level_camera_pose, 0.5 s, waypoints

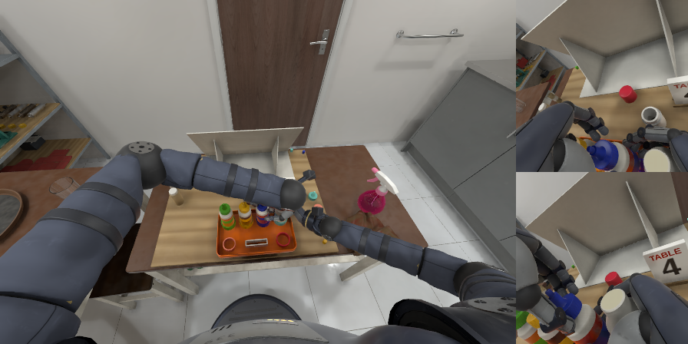R 32 611 326, -93 35 -6, -6 0 100, 34, tips 15 16 124, 22 65 126, 5 64 126, -13 58 122, -28 59 110. L 16 558 320, 0 100 0, 65 0 -76, 47, tips 15 -16 124, 23 -78 126, 7 -77 125, -10 -40 66, -22 -39 60. Base. Camera 700, 0 77 64, 100 0 0
R508653332407535494494500600034t500500500i500500500m500500500r500500500l500500500 L504639330500600500565500424047t500500500i500500500m500500500r500500500l500500500 B500500500

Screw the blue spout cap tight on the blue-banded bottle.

R508653331407535494494500600019t503530493i499481493m500490496r500498499l500499500 L504640330500600500578500437038t500496501i500505500m500505500
